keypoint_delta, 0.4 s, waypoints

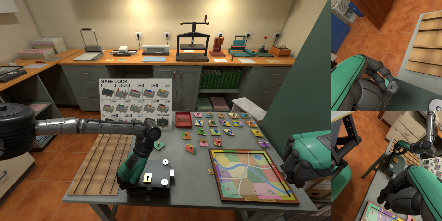R 288 313 155, 0 100 0, -100 0 8, 0, tips 15 59 118, 22 43 122, 5 41 120, -11 42 58, -22 41 52. L -130 516 258, 1 100 0, 68 -1 73, 7, tips 11 -38 122, 25 -67 125, 6 -52 120, -11 -42 57, -22 -41 51. Base. Head 6 34. Camera 1395, 0 60 80, 100 1 0

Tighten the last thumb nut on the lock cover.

R498500501500500500500500500t502505497i498498499m500501501r500500499l500500500 L495501503522500527473501475t504518502i499495500m501473505r500502509l500502508 B500500501
